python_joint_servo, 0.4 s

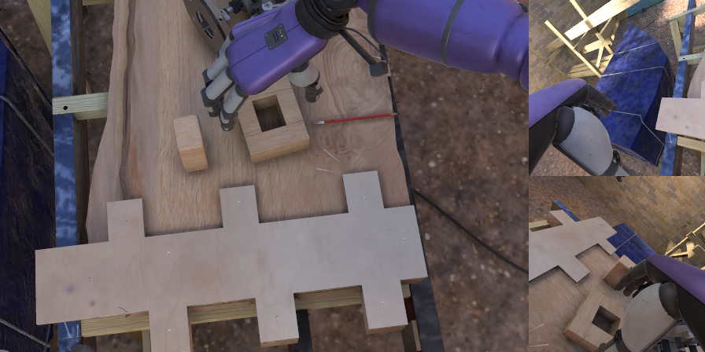R joints -55 124 37 68 154 -55 -72, 834 -647 197, -1 0 -100, 57 82 0, 145, tips 26 -2 219, 37 169 220, 7 169 219, -22 171 213, -49 172 185. L joints 72 0 -42 90 21 -111 46, 847 -1 329, 0 0 -100, -100 0 0, 168, tips 26 18 216, 37 -182 218, 7 -183 219, -22 -184 213, -49 -181 180. Torso joints 403. Camera 436 -169 1505, 23 -26 -94, -79 -62 -2
right.servo_j([-0.961, 2.165, 0.639, 1.190, 2.686, -0.963, -1.260])
right.gripper.move(0.145)
right.move_thumb(0.026, -0.002, 0.219)
right.move_index(0.037, 0.169, 0.220)
right.move_middle(0.007, 0.169, 0.219)
right.move_ring(-0.022, 0.171, 0.213)
right.move_little(-0.049, 0.172, 0.185)
left.servo_j([1.252, 0.008, -0.736, 1.571, 0.373, -1.944, 0.806])
left.gripper.move(0.168)
left.move_thumb(0.026, 0.018, 0.216)
left.move_index(0.037, -0.182, 0.218)
left.move_middle(0.007, -0.183, 0.219)
left.move_ring(-0.022, -0.184, 0.213)
left.move_little(-0.049, -0.181, 0.180)
torso.move(0.403)

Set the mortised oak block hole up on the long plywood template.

right.servo_j([-1.039, 2.157, 0.667, 1.192, 2.693, -0.908, -1.299])
right.gripper.move(0.146)
right.move_thumb(0.026, -0.005, 0.217)
right.move_index(0.037, 0.168, 0.219)
right.move_middle(0.007, 0.168, 0.219)
right.move_ring(-0.022, 0.170, 0.213)
right.move_little(-0.049, 0.171, 0.185)
left.servo_j([1.253, 0.008, -0.735, 1.569, 0.374, -1.944, 0.805])
